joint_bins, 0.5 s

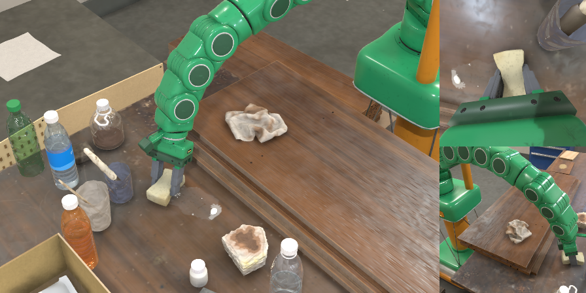R joints -67 23 -10 11 20 17 144, 142 862 18, -13 32 -94, 93 37 0, 41. Camera -768 1446 1138, 56 -47 -68, -65 -76 -2

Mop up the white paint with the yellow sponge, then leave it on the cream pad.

128 128 128 128 128 128 128 105
